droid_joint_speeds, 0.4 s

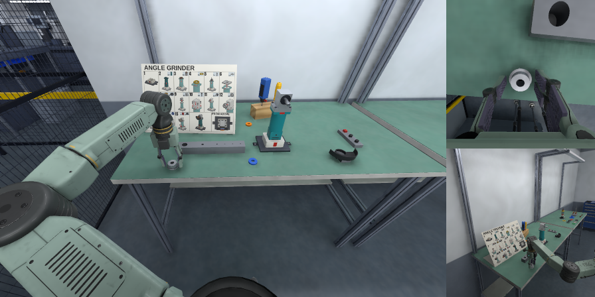R joints -79 101 83 93 79 97 -30, 680 286 30, 0 0 -100, 26 -97 0, 54. Torso joints 620. Base. Head 9 39. Camera 241 13 481, 77 12 -63, 15 -99 0

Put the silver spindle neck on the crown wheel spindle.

[0.00, 0.00, 0.00, 0.00, 0.00, 0.00, 0.00, 0.88, 0.000, 0.000, 0.000, 0.000, 0.00, 0.00]
